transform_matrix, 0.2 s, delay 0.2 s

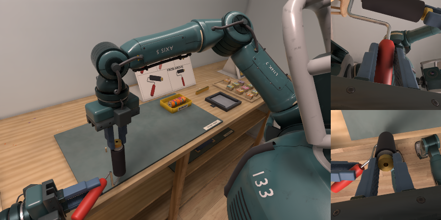R 439 54 973, 0 1 -100, -19 -98 -1, 22. L 418 147 904, -41 -91 2, 3 0 100, 24. Base. Camera 160 284 1301, 44 -72 -54, -82 -56 7
right matrix: 0.981 -0.192 0.005 0.439 -0.192 -0.981 0.011 0.054 0.003 -0.012 -1.000 0.973; gripper: 0.022
left matrix: 0.910 0.029 -0.413 0.418 -0.414 0.004 -0.910 0.147 -0.025 1.000 0.016 0.904; gripper: 0.024
base: 0.000 0.000 0.000

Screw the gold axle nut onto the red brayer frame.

right matrix: 0.403 -0.915 -0.001 0.439 -0.915 -0.403 0.013 0.054 -0.012 -0.004 -1.000 0.973; gripper: 0.011
left matrix: 0.911 0.028 -0.412 0.418 -0.413 0.013 -0.911 0.147 -0.020 1.000 0.024 0.905; gripper: 0.009
